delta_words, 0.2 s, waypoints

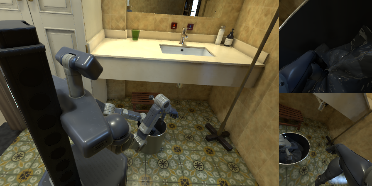R 223 683 761, 0 100 0, 72 0 70, 96, tips 15 -12 123, 21 106 124, 4 106 125, -13 107 122, -28 104 102. L 156 1069 956, -16 98 -7, -92 -18 -35, 0, tips 10 -39 124, 17 -51 126, 4 -53 125, -13 -46 121, -28 -49 109. Camera 1174, 3 54 84, 100 -6 0

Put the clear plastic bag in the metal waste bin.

R down 1 tipaway 0 L right 0t506483494i503513495m500502498r500496501l499497501
